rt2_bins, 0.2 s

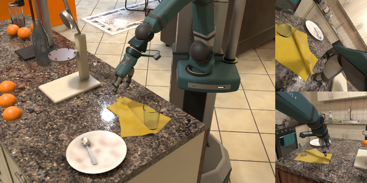R 431 -349 70, -3 -16 -99, 83 -55 7, 39, tips 15 10 125, 15 85 126, 6 43 74. Camera 1475 -203 758, -83 -7 -56, -8 100 0

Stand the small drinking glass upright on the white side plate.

0 149 147 141 131 124 135 73 128 123 127 128 133 127 128 128 128
